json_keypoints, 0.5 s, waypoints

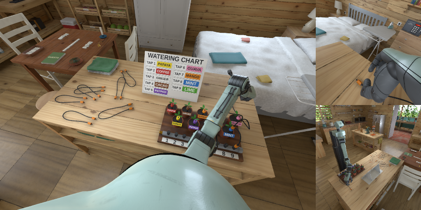R 758 -347 930, 31 3 -95, 28 -96 6, 13, tips 22 33 128, 23 79 131, 8 53 89, -13 48 80. Base. Camera 102 18 1548, 59 15 -79, 25 -97 0
{"arm": {"points": [720.1, -350.8, 1043.8, 752.9, -331.2, 928.9, 762.2, -363.1, 930.9], "thumb": [22.5, 33.5, 128.4], "index": [23.2, 79.2, 130.9], "middle": [7.7, 52.5, 89.3], "ring": [-13.4, 48.3, 79.9]}, "base": [0.0, 0.0, 0.000]}

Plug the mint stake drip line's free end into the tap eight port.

{"arm": {"points": [754.5, -360.7, 948.0, 781.9, -349.0, 830.6, 779.2, -382.2, 831.4], "thumb": [22.4, 32.9, 128.2], "index": [23.2, 79.3, 130.9], "middle": [7.3, 52.5, 89.5], "ring": [-13.4, 47.9, 79.6]}}
